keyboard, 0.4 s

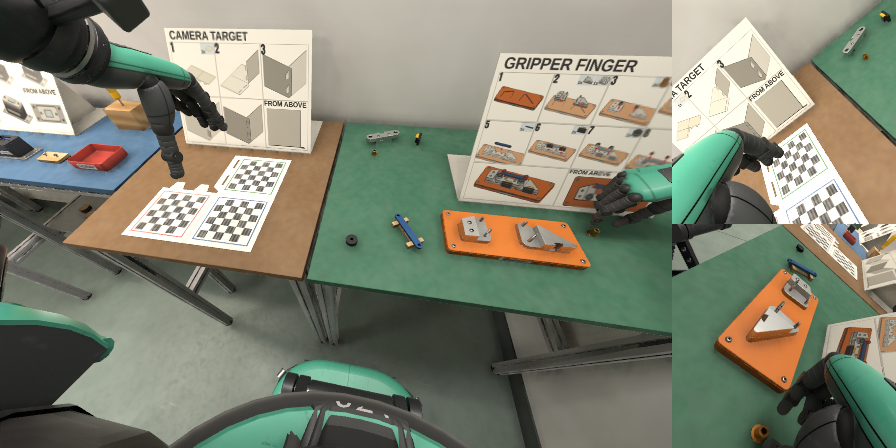R 553 379 282, -1 100 0, -99 -1 16, 13, tips 15 27 124, 15 67 126, 6 44 74, -10 40 66, -21 39 59. L -208 190 296, 0 100 0, -17 0 -99, 96, tips 15 12 123, 21 -106 124, 4 -106 125, -13 -107 122, -28 -104 102. Base. Camera 421, -2 80 60, 100 2 0

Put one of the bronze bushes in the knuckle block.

R> f7
